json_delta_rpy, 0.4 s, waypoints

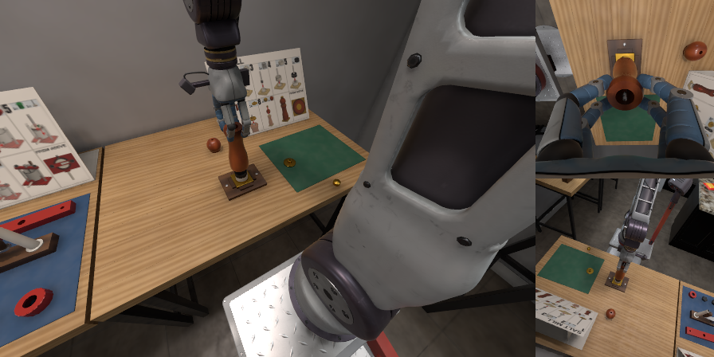R 694 40 214, -1 0 -100, 100 0 -1, 32, tips 19 -24 146, 18 24 146, -18 25 146, -18 -24 146. Camera 299 153 483, 57 -31 -76, -48 -88 0

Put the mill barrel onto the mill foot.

{"arm": {"position": {"x": 0.3, "y": 0.1, "z": -9.9}, "rotation": {"roll": 0.0, "pitch": -0.1, "yaw": 0.0}, "grip": 0.14, "thumb": {"thumb_x": 0.1, "thumb_y": 10.7, "thumb_z": -3.8}, "index": {"index_x": 2.0, "index_y": -15.0, "index_z": -4.0}, "middle": {"middle_x": 2.0, "middle_y": -15.0, "middle_z": -4.0}, "ring": {"ring_x": 2.0, "ring_y": 14.0, "ring_z": -4.0}}}
